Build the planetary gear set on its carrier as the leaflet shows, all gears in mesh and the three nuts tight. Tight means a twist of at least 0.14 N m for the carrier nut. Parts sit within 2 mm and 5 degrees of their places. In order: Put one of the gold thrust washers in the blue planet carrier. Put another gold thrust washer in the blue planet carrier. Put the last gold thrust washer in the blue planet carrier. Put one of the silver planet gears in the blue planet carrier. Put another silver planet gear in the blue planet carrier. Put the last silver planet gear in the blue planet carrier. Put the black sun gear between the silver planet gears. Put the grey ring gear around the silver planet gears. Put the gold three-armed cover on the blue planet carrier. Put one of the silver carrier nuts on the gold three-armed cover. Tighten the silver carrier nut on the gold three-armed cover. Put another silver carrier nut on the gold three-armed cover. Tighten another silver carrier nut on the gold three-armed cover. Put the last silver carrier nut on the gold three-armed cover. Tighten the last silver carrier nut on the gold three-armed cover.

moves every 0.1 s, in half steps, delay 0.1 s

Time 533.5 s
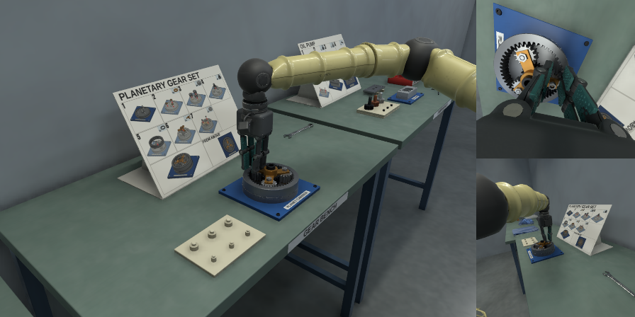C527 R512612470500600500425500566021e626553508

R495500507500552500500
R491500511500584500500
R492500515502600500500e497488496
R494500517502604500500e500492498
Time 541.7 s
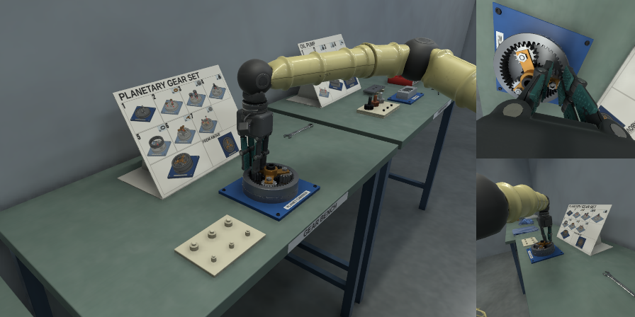C527 R512613470500600500423500564021e626553508

R476500501500582500500
R487498510500596500500e493490495
R504498518502590500500e510494503
R510500515500556502500
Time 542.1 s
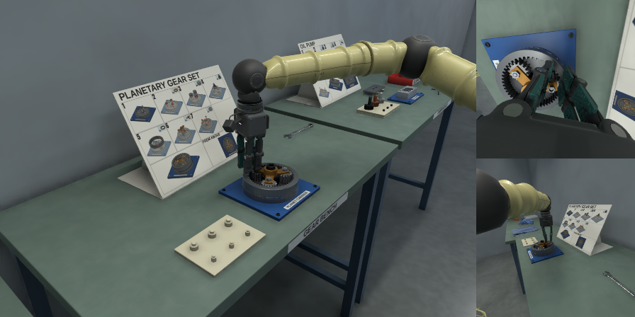C527 R510613472501600500471500596021e625551507

R503500506500520502479
R498500500500508500500
R498498502500516500500
R501498508500548500500
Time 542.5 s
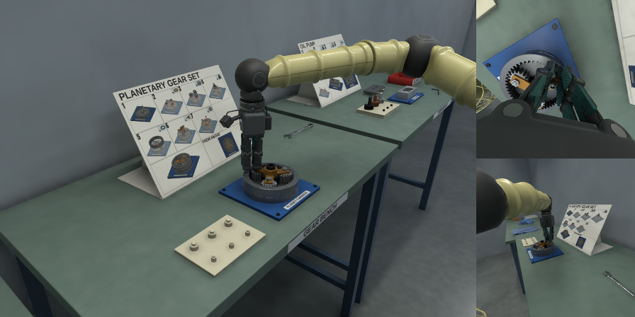C527 R510613473500600500491500600013e625550507

R502498514502582500500
R506498515502598500500
R508498515502600500500e508488501
R512498513502600498500e512490502
